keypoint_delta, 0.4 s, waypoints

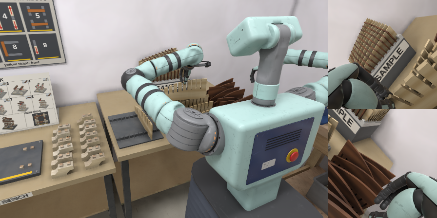R 528 450 1066, 0 100 0, -40 0 92, 14, tips 12 26 104, 17 52 105, 3 52 105. L 121 419 963, 0 100 5, 27 5 -96, 2, tips 13 -30 104, 18 -43 106, 3 -46 105. Base. Camera 658, 2 52 85, 100 -4 0

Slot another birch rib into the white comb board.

R500500500498500504502500496t500500500i500500500 L546501518500500505494501493t503489496i499503498m500502499 B500500500
